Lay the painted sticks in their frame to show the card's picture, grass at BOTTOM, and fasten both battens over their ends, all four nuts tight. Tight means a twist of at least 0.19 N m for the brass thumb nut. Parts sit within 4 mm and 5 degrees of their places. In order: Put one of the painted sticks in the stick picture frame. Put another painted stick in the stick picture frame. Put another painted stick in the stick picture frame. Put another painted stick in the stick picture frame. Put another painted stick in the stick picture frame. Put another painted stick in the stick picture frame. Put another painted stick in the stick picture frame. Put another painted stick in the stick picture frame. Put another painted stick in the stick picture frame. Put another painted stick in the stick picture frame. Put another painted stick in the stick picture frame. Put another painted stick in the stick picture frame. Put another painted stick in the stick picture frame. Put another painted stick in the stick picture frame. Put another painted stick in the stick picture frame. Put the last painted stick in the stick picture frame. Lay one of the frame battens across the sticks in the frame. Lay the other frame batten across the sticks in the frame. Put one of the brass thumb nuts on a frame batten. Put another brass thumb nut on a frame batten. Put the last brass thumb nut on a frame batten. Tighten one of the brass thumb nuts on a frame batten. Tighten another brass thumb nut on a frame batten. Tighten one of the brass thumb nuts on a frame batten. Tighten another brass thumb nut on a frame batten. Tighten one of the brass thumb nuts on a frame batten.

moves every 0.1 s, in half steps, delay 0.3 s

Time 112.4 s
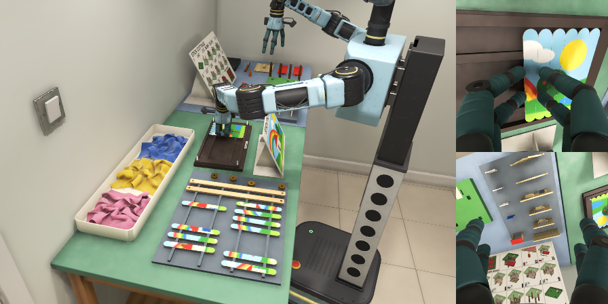C534 R551617646501600500453500412112t519434631i519566631m481566631r481434631e619594657 L497685573505596527515472595015t518515631i519485631m481485631r481515631e519610488

L509476407498500499500
L512484379496500499500
L513488361494502498500
L515490353494502498500t500502500i500498500m500497500r500503500
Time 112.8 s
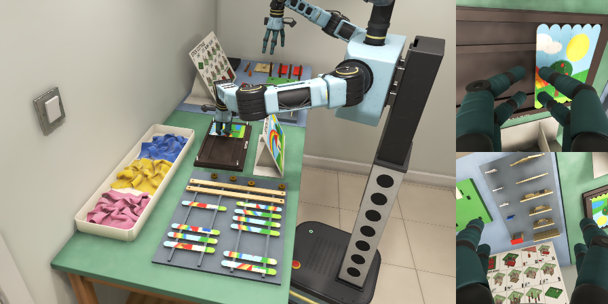C534 R551617646501600500453500412112t519434631i519566631m481566631r481434631e619594657 L497680565504596527515472595015t518515631i519485631m481485631r481515631e519608481

L516492351492502500500
L518494350492500500500m500498500
L518494350490500499500m500499500r500501500
L518496350490502499500
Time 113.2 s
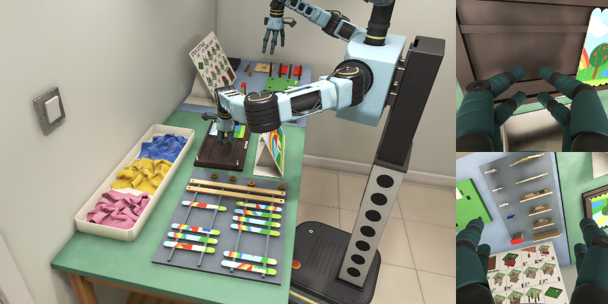C534 R551617646501600500453500412112t519434631i519566631m481566631r481434631e619594657 L500678541504597525516475595016t518516631i519484631m481484631r481516631e524604460

L516498349490502499500
L514502350490502499500
L514502350490500499500
L514502350490500499500
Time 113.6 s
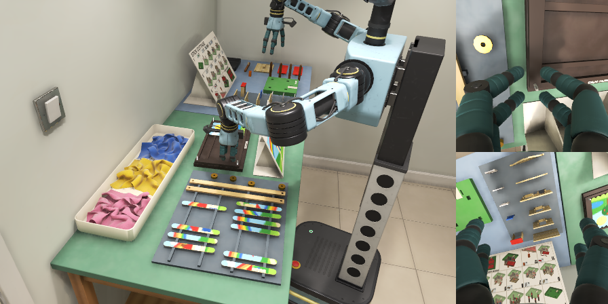C534 R551617646501600500453500412112t519434631i519566631m481566631r481434631e619594656 L503677513503598520516480597018t518517631i519483631m481483631r481518631e537601440

Re498500501 L514500348492502500500e590486452
L515500347491502502500
L514498348491502502500
L512498348489500501500
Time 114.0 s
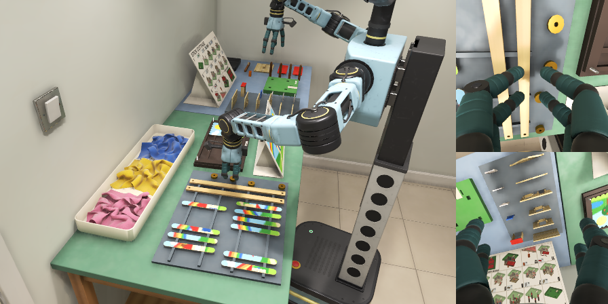C534 R550617646501600500453500412112t519434631i519566631m481566631r481434631e619594656 L505677486503599515517485597018t518517631i519483631m481482631r481518631e553598428

L511500352490500499500
L510502356490500499500e551496489
L512502358489502501500
L514502359491502502500
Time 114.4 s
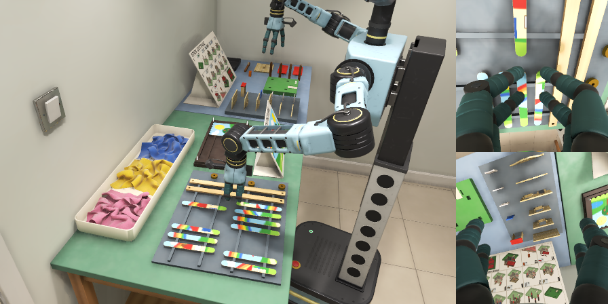C534 R551617646501600500453500412112t519434631i519566631m481566631r481434631e619594656 L507677459502599511518489598018t518517631i519483631m481482631r481518631e569595421

L515502355491500502500
L512502358491500502500e517498498
L510502374491500502500e511504499
L510502397491500502500e504506499
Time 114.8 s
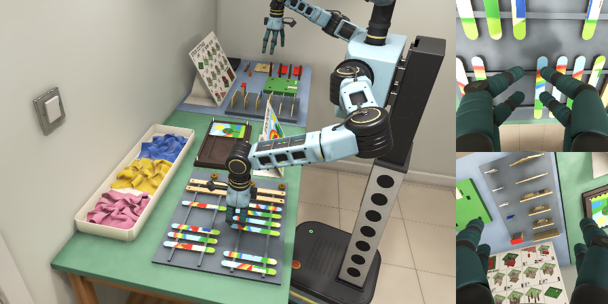C534 R550617646501600500453500412112t519434631i519566631m481566631r481434631e619594656 L509677433502600506519494598018t518517631i519483631m481482631r481518631e579594420

L509500422e500502500
L509498444494500500500e498504499
L506498469e500502500
hold
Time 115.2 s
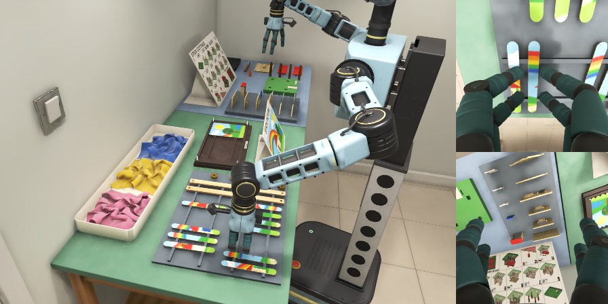C534 R550617646501600500453500412112t519434631i519566631m481566631r481434631e619594656 L511678411501600502518498598018t518517631i519483631m481482631r481518631e581594419

hold
hold
hold
hold
